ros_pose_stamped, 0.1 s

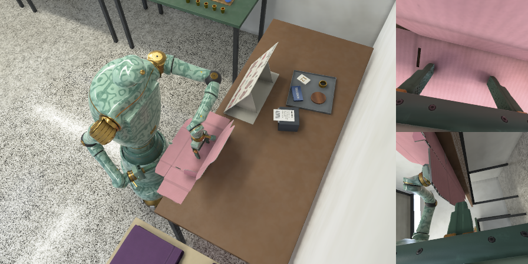R 240 -155 -28, 60 80 4, 4 3 -100, 0. L 452 41 16, 15 0 -99, 1 -100 0, 100. Base. Camera 983 -718 1715, -31 42 -85, 87 48 -7
right_pose: {position: {x: 0.2402, y: -0.1553, z: -0.0279}, orientation: {x: -0.658, y: 0.213, z: -0.231, w: 0.685}}
right_gripper: {position: 0.0000}
left_pose: {position: {x: 0.4520, y: 0.0406, z: 0.0159}, orientation: {x: -0.997, y: -0.003, z: -0.074, w: 0.000}}
left_gripper: {position: 0.1002}
base: {forward: 0.0000, left: 0.0000, turn_left: 0.000}

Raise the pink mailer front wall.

right_pose: {position: {x: 0.2672, y: -0.1211, z: -0.0262}, orientation: {x: -0.654, y: 0.222, z: -0.233, w: 0.685}}
left_pose: {position: {x: 0.4501, y: 0.0406, z: 0.0020}, orientation: {x: -0.997, y: -0.003, z: -0.072, w: 0.000}}
left_gripper: {position: 0.1003}
base: {forward: -0.0001, left: -0.0001, turn_left: 0.000}
